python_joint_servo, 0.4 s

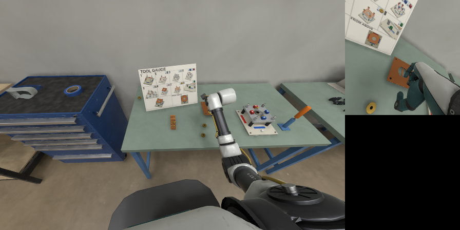R joints 23 20 96 7 -83 21, 539 -385 953, 0 0 -100, 93 -36 0, 27, tips 16 18 107, 16 76 108, 6 43 74, -10 40 66, -21 39 59. Torso joints 402. Base. Head -12 48. Camera 74 -21 1502, 65 -14 -75, -21 -98 0
arm.servo_j([0.403, 0.357, 1.669, 0.123, -1.454, 0.360])
arm.gripper.move(0.027)
arm.move_thumb(0.016, 0.018, 0.107)
arm.move_index(0.016, 0.076, 0.108)
arm.move_middle(0.006, 0.043, 0.074)
arm.move_ring(-0.010, 0.040, 0.066)
arm.move_little(-0.021, 0.039, 0.059)
torso.move(0.402)
base.move(0.000, 0.000, 0.000)
head.move(-0.210, 0.838)

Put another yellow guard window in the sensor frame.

arm.servo_j([0.391, 0.327, 1.721, 0.289, -1.449, 0.088])
arm.move_thumb(0.016, 0.017, 0.107)
arm.move_ring(-0.010, 0.040, 0.065)
